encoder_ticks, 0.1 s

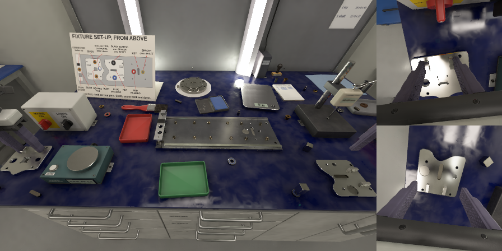R joints 122 87 -120 97 -88 92 -82, 382 -516 101, 0 1 -100, 100 3 0, 90. L joints 97 65 -113 60 101 -77 -5, 484 573 25, 0 0 -100, 4 -100 0, 58. Torso joints 375. Base. Head 0 46. Camera 151 0 485, 70 0 -72, 0 -100 0
3436,3040,686,3157,1049,3092,1119,90,3147,2791,763,2727,3198,1174,1987,58,375,0,0,2048,2047,2568

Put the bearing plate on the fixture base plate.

3432,3040,684,3158,1042,3087,1122,78,3145,2789,763,2724,3200,1174,1985,48,375,0,0,2048,2046,2567
